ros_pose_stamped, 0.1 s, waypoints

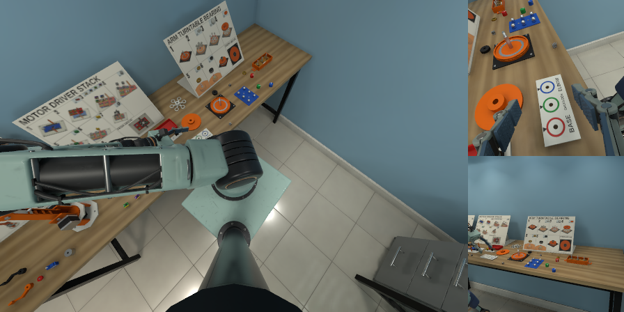R 344 -57 72, -12 -79 -60, -99 15 0, 81. Base. Camera -45 92 734, 23 -28 -93, -78 -63 0
pose: {position: {x: 0.3442, y: -0.0567, z: 0.0720}, orientation: {x: 0.583, y: -0.679, z: 0.291, w: 0.340}}
gripper: {position: 0.0815}
base: {forward: 0.0000, left: 0.0000, turn_left: 0.000}

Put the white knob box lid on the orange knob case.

pose: {position: {x: 0.3433, y: -0.0575, z: 0.0709}, orientation: {x: 0.582, y: -0.679, z: 0.291, w: 0.340}}
gripper: {position: 0.0764}
base: {forward: -0.0001, left: 0.0000, turn_left: 0.000}
